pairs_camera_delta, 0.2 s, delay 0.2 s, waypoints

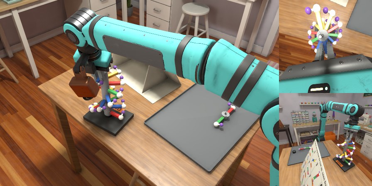R -139 -51 862, 7 57 82, 96 17 -20, 11. Camera 1524, 0 -75 -66

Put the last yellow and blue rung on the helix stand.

position x=+0 y=+1 z=+0 rotation rx=+0.2 ry=+0.0 rz=+0.4 grip=+20
